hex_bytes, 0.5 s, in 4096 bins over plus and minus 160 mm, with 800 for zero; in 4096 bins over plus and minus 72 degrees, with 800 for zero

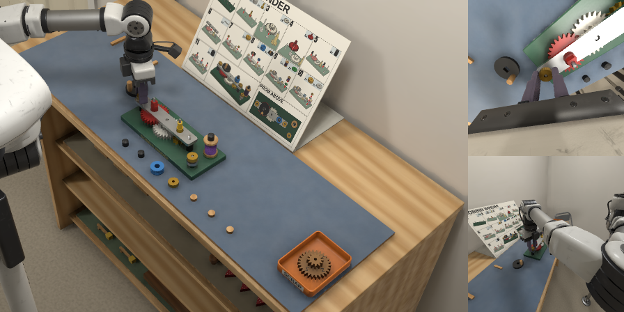R -166 1160 1311, 0 100 0, 32 0 -95, 23. Base. Camera 1235, 4 72 69, 100 -5 0

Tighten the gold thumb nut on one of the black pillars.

8018008007FE7F9803A7E800800800
